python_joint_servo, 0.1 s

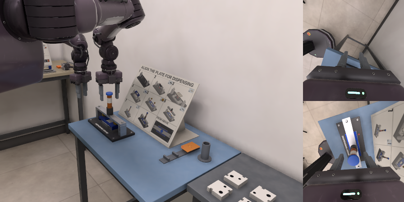R joints 94 3 -117 64 -66 15 98, 555 -13 161, 0 1 -100, 82 -57 -1, 62. L joints 88 15 -128 46 -58 24 -144, 626 217 106, 0 -1 -100, 100 -5 0, 35. Torso joints 889. Base. Camera -319 -656 565, 84 41 -36, 45 -89 4
right.servo_j([1.632, 0.049, -2.044, 1.115, -1.155, 0.259, 1.710])
right.gripper.move(0.062)
left.servo_j([1.531, 0.259, -2.238, 0.810, -1.014, 0.420, -2.509])
left.gripper.move(0.035)
torso.move(0.889)
base.move(0.000, 0.000, 0.000)

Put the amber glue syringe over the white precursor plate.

right.servo_j([1.676, 0.062, -2.030, 1.148, -1.179, 0.280, 1.722])
right.gripper.move(0.070)
left.servo_j([1.533, 0.260, -2.238, 0.813, -1.014, 0.418, -2.509])
base.move(0.000, 0.000, -0.001)
